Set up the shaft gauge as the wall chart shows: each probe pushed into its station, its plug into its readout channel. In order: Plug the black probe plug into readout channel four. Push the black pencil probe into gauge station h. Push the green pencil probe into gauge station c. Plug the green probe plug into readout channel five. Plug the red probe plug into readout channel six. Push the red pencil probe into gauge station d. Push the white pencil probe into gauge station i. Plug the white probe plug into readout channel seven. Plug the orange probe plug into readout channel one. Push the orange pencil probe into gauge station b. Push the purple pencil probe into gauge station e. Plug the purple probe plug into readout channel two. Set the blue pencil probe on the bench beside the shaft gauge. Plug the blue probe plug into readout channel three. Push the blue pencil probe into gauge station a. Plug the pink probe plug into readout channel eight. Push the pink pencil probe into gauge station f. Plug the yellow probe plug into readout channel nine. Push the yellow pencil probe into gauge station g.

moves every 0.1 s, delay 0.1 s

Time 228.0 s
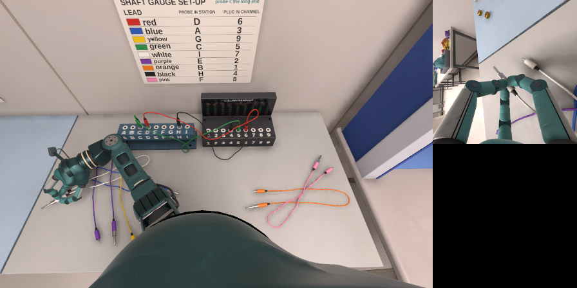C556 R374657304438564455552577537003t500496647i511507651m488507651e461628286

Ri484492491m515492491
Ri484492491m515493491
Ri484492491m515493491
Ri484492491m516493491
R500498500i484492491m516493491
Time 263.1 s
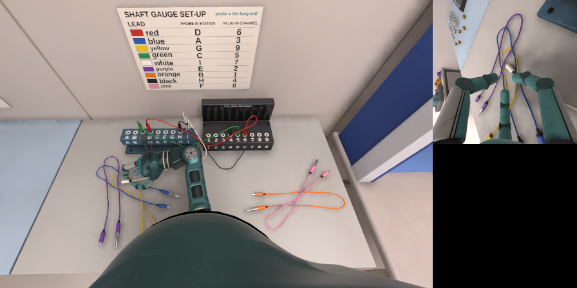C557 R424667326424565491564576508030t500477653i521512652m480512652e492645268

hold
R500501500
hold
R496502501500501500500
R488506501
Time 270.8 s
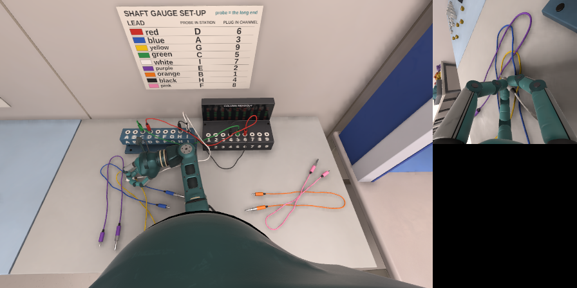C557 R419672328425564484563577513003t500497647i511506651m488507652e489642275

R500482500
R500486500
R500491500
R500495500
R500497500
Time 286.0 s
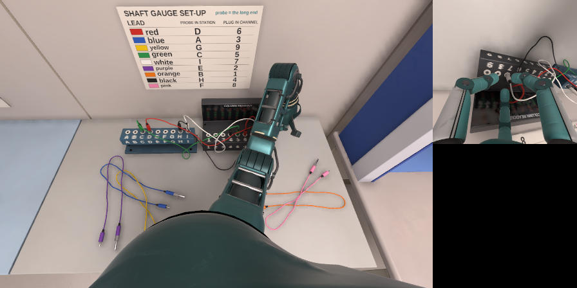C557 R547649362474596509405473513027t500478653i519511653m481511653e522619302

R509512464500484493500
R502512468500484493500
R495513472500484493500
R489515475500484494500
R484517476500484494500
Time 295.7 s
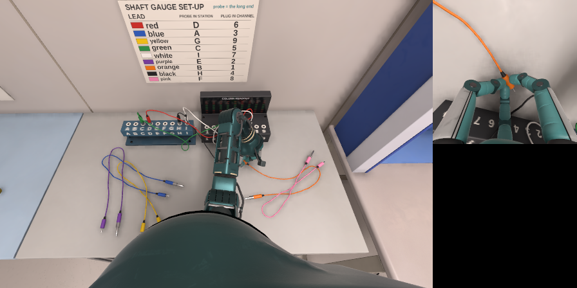C556 R528678350500600499401500514005t500493648i515509652m493504649e502635289

Rt500512493i473484482m518489486
Rt500501498i484491491m507496494
Rt500489503i498499499m493504502
Rt500485504i504502500m488507503
Rt500484505m487508504
Rt500489503i505503501m490506503
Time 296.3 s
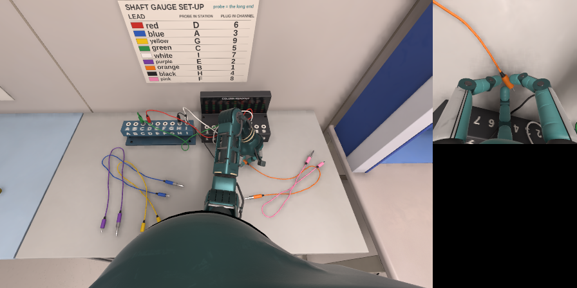C556 R528678350500600499401500514024t500479652i518510652m483510651e502635289

Rt500498501i502501501m497502502
Rm501500500
Rt500503500
hold
hold
Rt500500499
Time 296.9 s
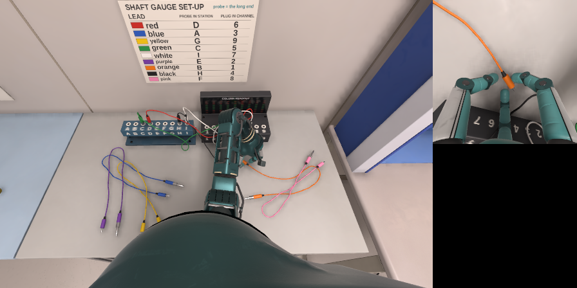C556 R528678350500600499401500514028t500478652i520511653m480511652e502635289

hold
R499498500
R500491500e500492499
R500483500e500483500
R500477500e500478500
R500475500e500478500
R500475500e500479500
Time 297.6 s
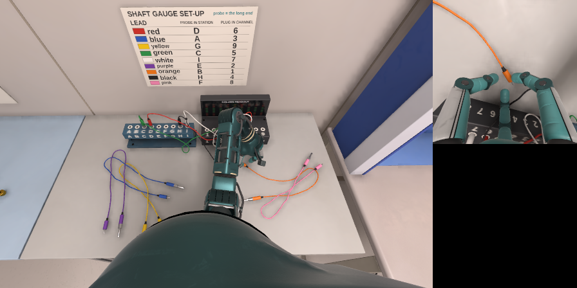C556 R528677350500600500401500514028t500478652i520511653m480511652e502633289

R500480500e500480499
R500488500e500482498
hold
hold
hold
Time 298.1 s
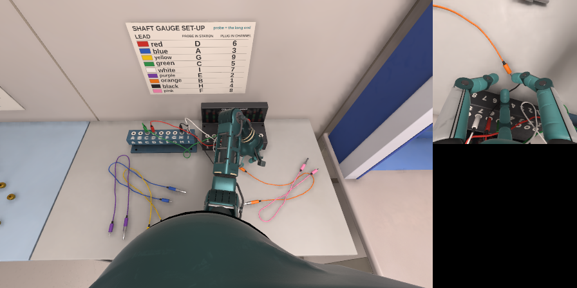C556 R528678350500600499401500514028t500478652i520511653m480511652e502635289

hold
hold
R503502499502505503500t500499501m499500500
R506504498503510506500
R509505497505515509500t500499500
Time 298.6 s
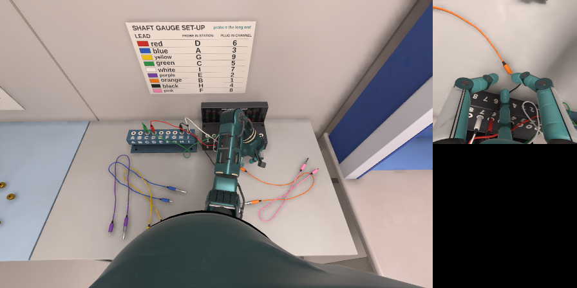C556 R529679350496600502402496521029t500477653i520511653m480512652e504635289

R511506499507518511500
R512505501508521513500
R512504502508523514500
R512502504509523515500
R512501505509523515500
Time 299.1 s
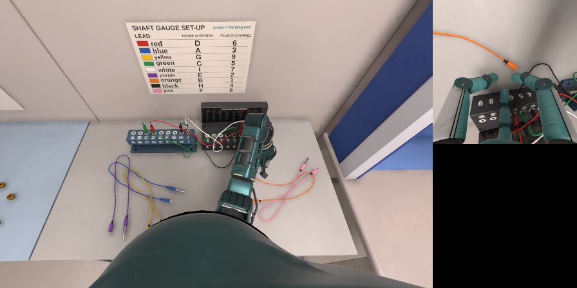C557 R534681351476595522422468554030t500477652i520511653m480512652e512635287

R511499506509524515500
R511498507508524514500
R510498506507523514500
R509498505507524515500
R507499504506524515500
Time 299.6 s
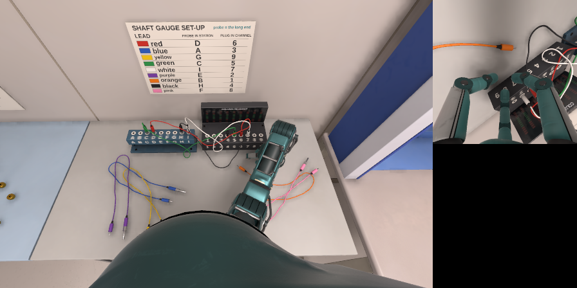C557 R540680355468581549465442573030t500477652i520511653m480512652e520635284

R506500503505524515500
R505500502503524515500
R505501501502524516500
R504501500500524517500
R502501499499524517500
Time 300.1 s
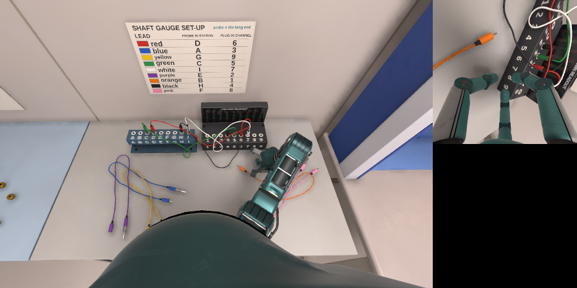C556 R543680357473570566518436575030t500477652i520511653m480512652e523636279

R501502499498523517500
R500502499497522517500
R499500500495522518500
R498499500494521519500
R497499500493520519500
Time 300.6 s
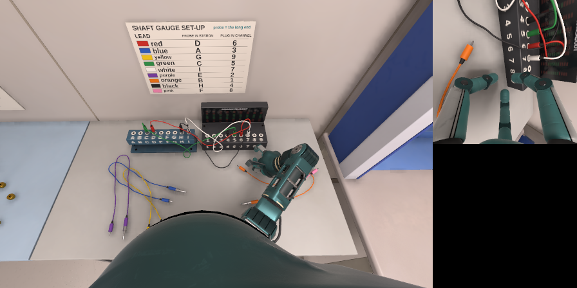C556 R543680357480567571566456560030t500477652i520511653m480512652e524637276

R496499499492519520500
R496498498491519520500
R496498498490518520500
R495499496489517521500
R496499495489517521500
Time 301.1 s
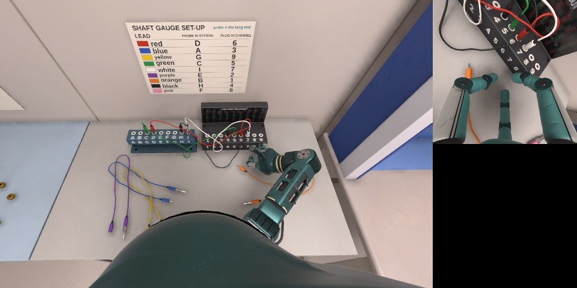C556 R540680356478572566593496536030t500477652i520511653m480512652e525637275

R497500493488517520500
R497500490488516520500
R496500488488515521500
R496501487487515522500
R496501487487514522500
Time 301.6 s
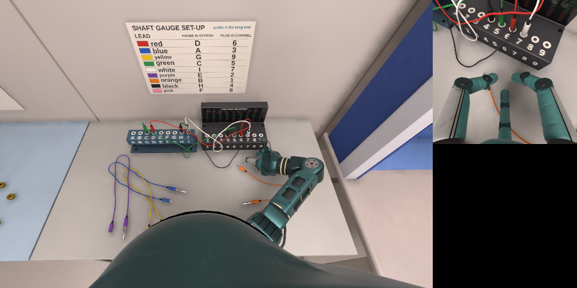C556 R538680350467576556592538503030t500477652i520511653m480512652e526638272

R497500487488514522500
R496499486488513523500
R496498486488512522500
R496498487489511521500
R497499489491509519500
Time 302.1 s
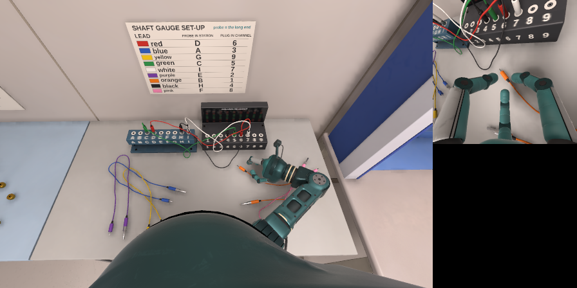C556 R535679343449570549566569471030t500477652i520511653m480512652e527639268

R498502491493506515500
R498504494495505511500
R499507497497503506500
R499510498499501503500
R500507499
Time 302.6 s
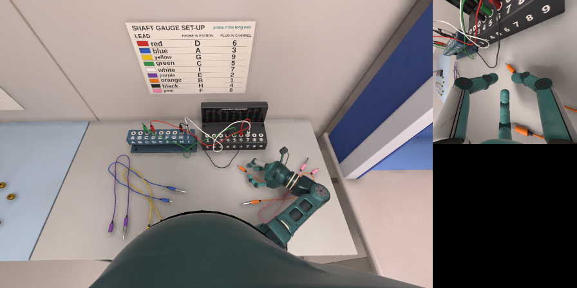C556 R534682339440564548550577460030t500477652i520511653m480512652e528639267

hold
R500500500
hold
hold
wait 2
R494506508
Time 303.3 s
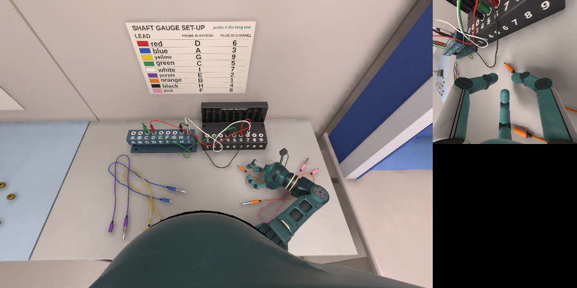C556 R534682339440564548550577460030t500477652i520511653m480512652e528639267

R489512516499499499500
R487514519
R488513518
R491513512
R494512506
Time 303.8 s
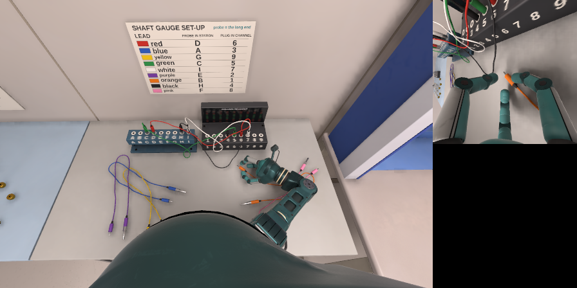C557 R528689347440565547551576460030t500477652i520511653m480512652e529636273

R497511502
R499509500
hold
Ri502501500
hold
